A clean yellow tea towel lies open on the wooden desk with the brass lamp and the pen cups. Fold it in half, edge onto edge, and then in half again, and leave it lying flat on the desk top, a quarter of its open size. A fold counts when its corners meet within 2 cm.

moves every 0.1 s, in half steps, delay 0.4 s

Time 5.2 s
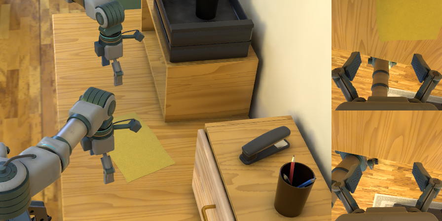C541 R470765494500600501543501410096e432703426 L469765591499600502543502410096e411714648

hold
hold
hold
hold
hold
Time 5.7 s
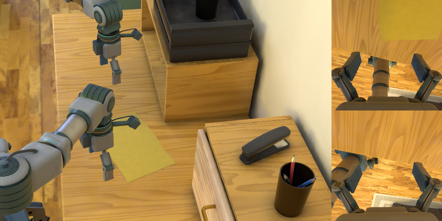C541 R469764496500600500543500410096e432703426 L469765593499600500543501410096e410714648

hold
hold
R497498500501504502500
R503506497505516503500
R509514495512532508500
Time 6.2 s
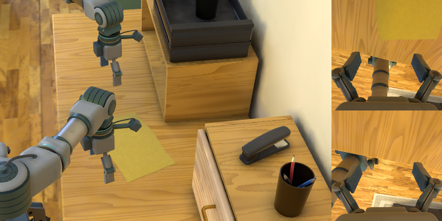C541 R470765495500600501543501410096e431704425 L469765592499600501543501410096e411714647

R512524495517546514500e485540494
R516536500522556520500e486556496
R519544510526564528500e491568502
R521552525528568534500e496580511
R518558540528566537500
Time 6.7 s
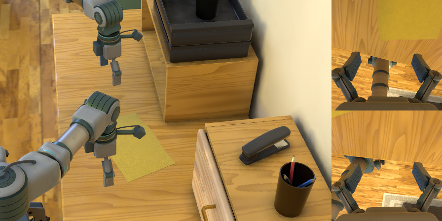C541 R471768495494599509522511403096e429710424 L469765592499600501543501410096e411714647

R516558557525562539500e511588532
R517552570522554542500e520584543
R516544578519546539500e527572548
R513536578514536535500e528558549
R508526569512528529500e527544545
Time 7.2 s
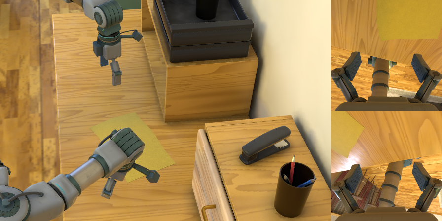C541 R478785505477587544452529417096e429731428 L469765592499600501543501410096e411714647

R505516553507518520500e521530534
R501508533505510512500e514518522
R499500514501506504500e505510512 L497496500
R497496503500502500500e501504504
hold
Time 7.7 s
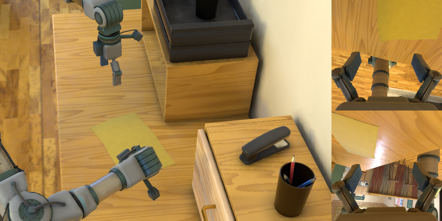C541 R481793521468574559426520435096e436745439 L469765592499600501543501410096e411714647

hold
hold
hold
hold
R496494501
hold
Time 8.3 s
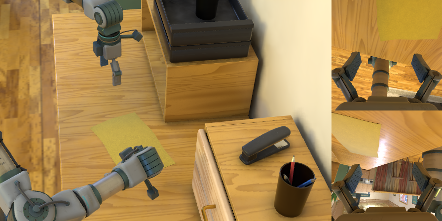C541 R481793523467573561425519437096e436745440 L469765592499600501543501410096e411714647

hold
R500498506 L498506501500508500500
R504500515500502503500 L500516503500518500500
R509506526500504506500 L503528503500528500500
R511510535501504507500 L504538505500538500500
R516514544501504507500 L507554505499550498500
R520518551499506508500 L507566505499560498500
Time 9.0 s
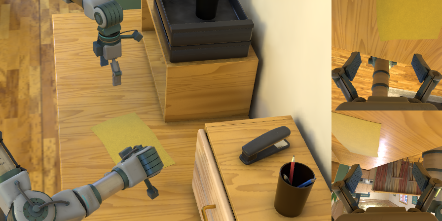C541 R482793524467572561424519437096e437746441 L469766592499600501540501408096e411715647

R521524553499508508500 L507572505499562498500
R521526553501508510500 L507572505500564497500
R518526550501506510500 L507572505500564497500e503528482
R517526548501506507500 L505572503499564498500e505526481
R516526544501508507500 L504570505499562498500
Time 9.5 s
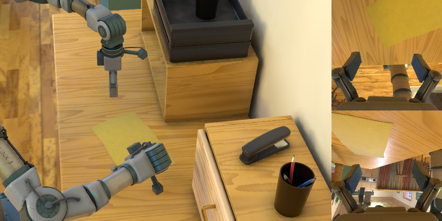C541 R487798535464570562421513441096e443754454 L471781593499600501497501400096e411723645

R515526540499508508500 L503568503500562497500
R511520532499506508500 L500556503500556497500
R506518526501506507500 L498548501500548500500
R503512519501504504500 L498536501500538500500
R500508513500504503500 L497526500500528497500
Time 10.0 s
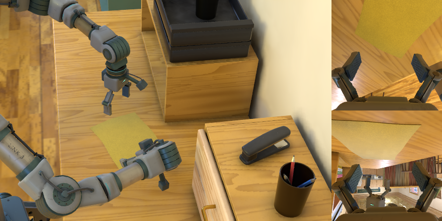C541 R492806547462566565416505446096e448759468 L474801594499600500441500419096e411731641

R501504507 L498514501500518497500
L497508503500512500500
R497498503500500500500
L497498500
hold
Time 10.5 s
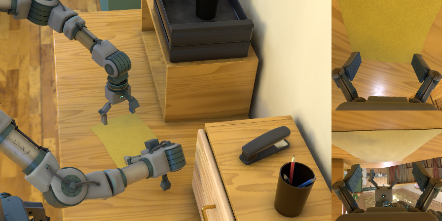C541 R495811553461563567414500449096e449761474 L474813594500600500415500447096e411735638

hold
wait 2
L496496501
L494494500
hold
hold
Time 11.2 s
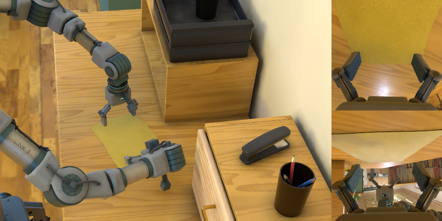C541 R495811553460563567414500449096e449761475 L474813594499600500414500449096e411735637

hold
R501506502 L497504503
R503516503 L497512503
R503520503 L496518501
R504520502 L498518501500500497500
R503516503 L498514501
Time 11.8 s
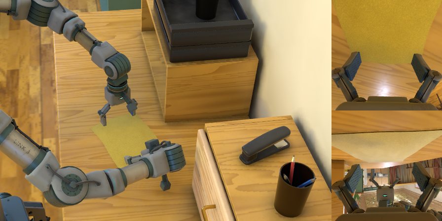C541 R495811553460563567414500449096e449761475 L474813594499600500414500449096e410736638

R503512503 L497508500
L497502500
hold
hold
hold
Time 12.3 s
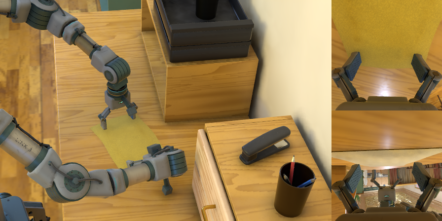C541 R496818554460563567414500449096e450762480 L474818594500600500414500449096e410738636

R496500501 L497500500
R496508501 L497508500
R494510502 L497510500
R495506504 L499506498
L500502500
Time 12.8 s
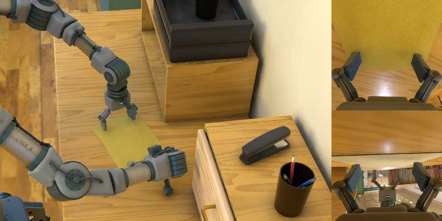C541 R496818554460563567414500449096e450762480 L474819594500600500414500449096e410738636

L500502500
hold
hold
hold
hold
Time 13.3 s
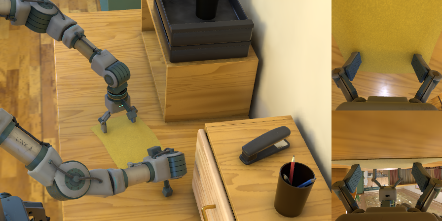C541 R497819554461563567414501449096e450762481 L474821594500600500414500449096e410740635

L497500500
R494502500 L499500498
hold
L500502500
hold
L497502500
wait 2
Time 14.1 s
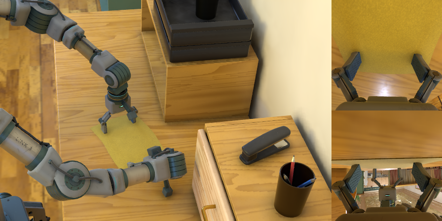C541 R496819554461563567414501449096e450762481 L474821594500600500414500449096e410740634

R496500498498500501490 L497498500500500500490
R499498496498498504490 L497494500500500500490
R500498494498498504490 L499492498500500500490
R498502494497500503490 L499496498500500500490
R496502493497500503469 L499498498500500500490
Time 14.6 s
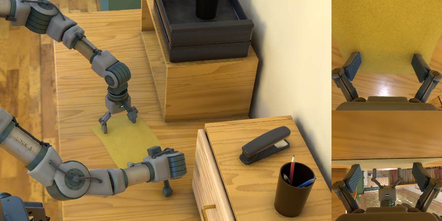C541 R497819554461563567414501449094e450762481 L474821594500600500414500449094e410740634

R496502493 L499500498500500500490
R495504494497500503490 L499500498500500500490
R495508497495500504490 L500502500500500500490
R496506495495500504490 L498502501500500500490
R496506495497500503490 L497504500500500500490
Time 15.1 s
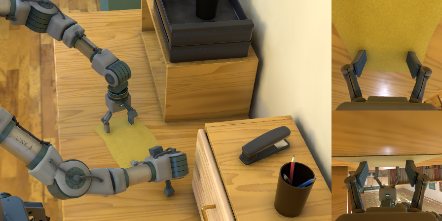C541 R498817553461562568414501449058e451761481 L475819593500600500414500449072e411739634

R495508497497500503490 L497506500500500500490
R495506497495500504490 L496506501500500500490
R495506497495498504490 L497508503500500500490
R495506497495498504490 L497508503500500500490
R495506497497500503490 L495508504500500500490
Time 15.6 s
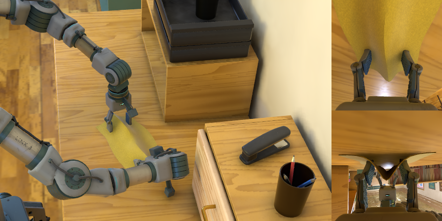C541 R498817552461562568414501449050e451761480 L475818593500600500414500449054e411739634

L495508504500500500490
R493506498496500501497 L495508504
L495508504500500500497
hold
L495506504
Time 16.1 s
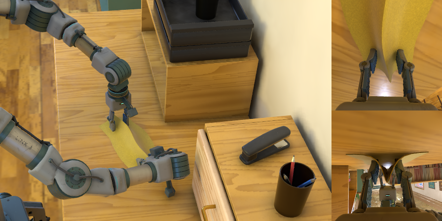C541 R498817552460562568414501449030e451761480 L475817593500600500414500449033e411738634

hold
hold
R495502497495500504497 L495502507501500502496
R495498494495500504490 L494498508501500502490
R496496495 L495496507500500500490
R496494498498500501490 L497494503500500500490
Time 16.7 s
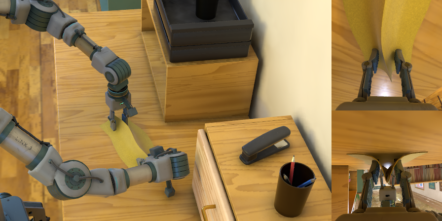C541 R498817552460562567414501449030e451761480 L475817593500600500414500449029e411738635

R494494500497500500490 L496494501500500500491
R496492501497500500494 L497492500500500500488
R497492500500500500495 L496492501
R497490500 L497492500
R497490500 L497492500
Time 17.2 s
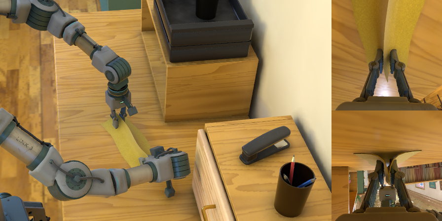C541 R498816551460563566414498449007e451761479 L474817594499600500414500449004e410738636

R497488500 L497488500
R497480500 L496480501
R496472501500500497500 L497472503500500497500
R496464501505498493500 L496464501503500495500
R496460501507500489500 L496460501507500489500
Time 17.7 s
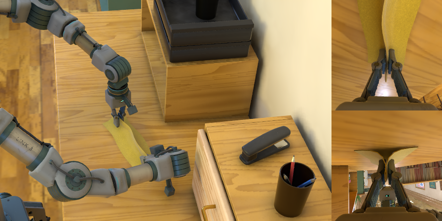C541 R498815551460563566414498449003e451760478 L474815594500600500414500449003e410737637

R495458507510502481500 L498458507510502481500
R493464514515502474500 L500462516515504474500
R493476519518504472500 L501476523518504472500e492478525
R492488522517506470500 L502488530517506470500e491484523
R493496526517508470500 L503496531515508472500
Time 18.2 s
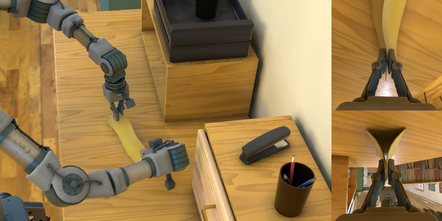C541 R497806552465564569414508450003e449759471 L474807594508600505414510450003e410732642

R492500528515508472500 L506498535515508472500
R492500525513506476500 L503500529513506476500
R494498518509504482500 L501498523509504482500
R496498511505502491500 L499498511
L500498506502502496500
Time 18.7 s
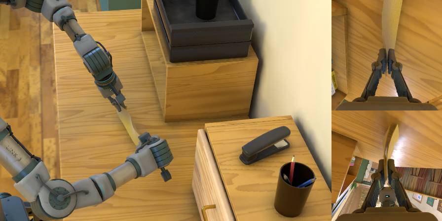C541 R496803558486559579418538457003e441763464 L476804602535592518418539458003e406729649

hold
hold
R497496500
hold
hold
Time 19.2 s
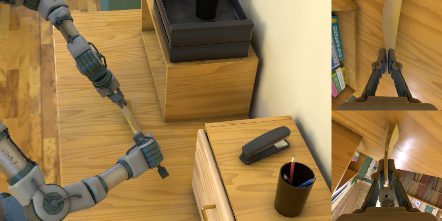C541 R496804560492556582421546461003e439765464 L476804605543588521421548462003e404729652

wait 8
R496496498 L496498498500498500500
R489498493502496499500 L487500490499494498500
R483502486503492497500 L479504481499490498500
R475514479 L468514475500492500500
R465526474 L460526471
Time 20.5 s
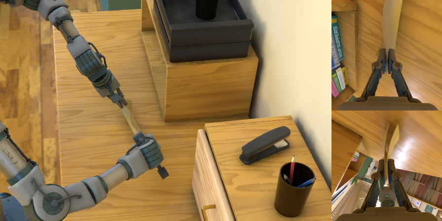C541 R496803560492556582420546461003e439765463 L476804605543588521421548462003e405729651

R463530474500498500500 L457532471e501522486
R465530474 L460530471
R471526478 L464526476
R475518482 L470518480
R480510488 L478512487
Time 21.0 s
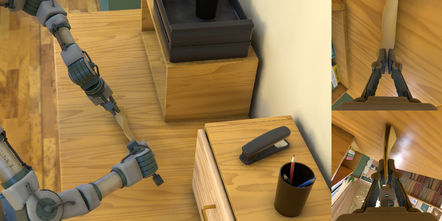C541 R489809555490555583423548458003e434766458 L468809598542588523423548458003e405734649

R485506492500500497500 L484506490500500500515
R487498497498500488500 L488498495
R490490503496498480500 L490492498500500500516
R491486505494498471500 L489488496
R491484505494498465500 L482488491
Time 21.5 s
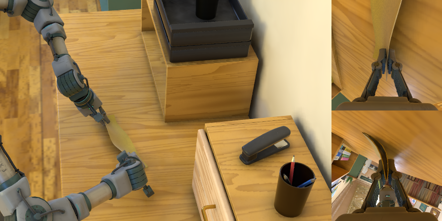C541 R483814550490555583423548458003e429767454 L462815593542588523423548458004e404738647

R490484506493496464500e487496485 L474482488
R492484506490494464500 L468474487
R492488506486494468500 L467458491495500507500
R491488508483494470500 L466446503492500515500
R492484509481494469500 L463440528488500523500e486456546
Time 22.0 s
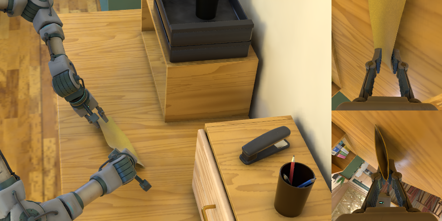C541 R481811551504560580439565454003e426765449 L458812591542588523423548458021e404738647

R491482511481492469500 L464444554485500528500
R489482512480490470500 L465452576483500530500
R488482513480490470500 L467464591483500530500
R488484513480490470500 L469476599483500530500
R489486512478490471500 L470482604485500528500
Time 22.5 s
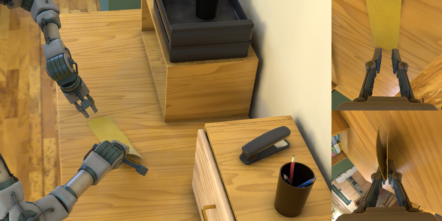C541 R479808553518568571463571441003e426763447 L449799595529595515417532455021e400729657

R489486512480488473500 L472488607488500523500
R490486513480486473500 L472492607492500515500e438482541
R490486513478486474500 L470496604496500508500e438478539
R490486513478486474500 L469496599
R488488513477484475500 L472498588
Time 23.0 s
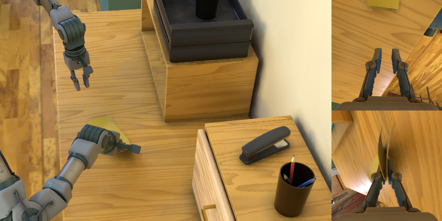C541 R477804556531574560488566425003e427765450 L441793621504600502412504452021e383723675

R489488515478484477500 L474498574
R489488515476484478500 L477498556
R487488516476482478500 L481496537
R487490516480484483500 L489496517
R487490519486488486500e532488525 L494498505
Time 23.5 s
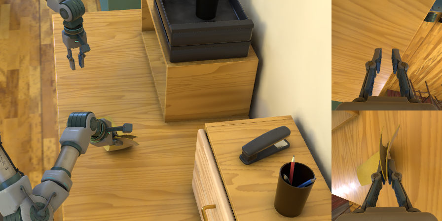C541 R475802560542576550513549414003e431767456 L434793646500600499412500452021e366719684

R488488520487488488500e579440520
R493490514485490489500e613398523
R497494505483494489500e610388535
R495496507480494488500e582416551
R489494517474492488500e555454566 L499496498
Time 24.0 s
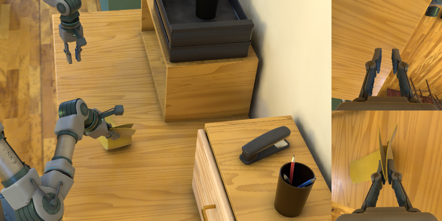C541 R471799565548577543532530410003e441763462 L431793651500600500412500452021e361718685

R480494530470490486500e538482586
R476498536469490484500e527496597
R472504542467490483500
R475506539473492486500
R482506528479494491500e507500570
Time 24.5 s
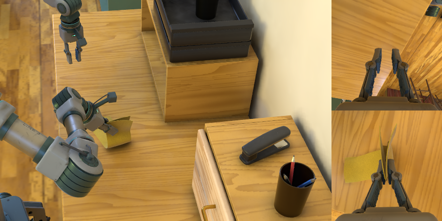C541 R469799570555578530541506409003e460745477 L431793651500600500412500452021e362718685

R489502515488496495500e506494545
Re503496519
hold
R499498496
hold
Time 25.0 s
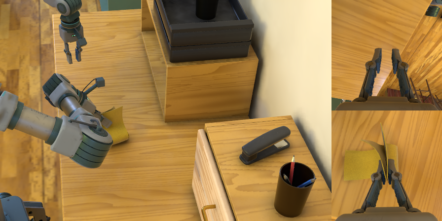C541 R464801578562577517547482414003e463746497 L431793652500600500412500452021e362718685

hold
hold
R499498496 L500498494
hold
R500498497 L500496497
hold
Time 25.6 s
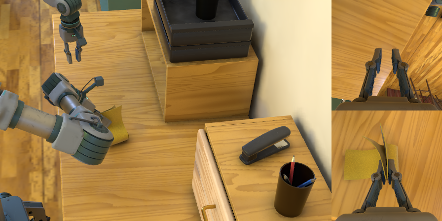C541 R463801578562577517547482414003e463746497 L431793651500600500412500452021e362718685

hold
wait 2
R485500513492500494500e501496541
R469506529484500490500e500490584
R466518537476500487500e493486613 L499498498
R471530537470500483500e484484623
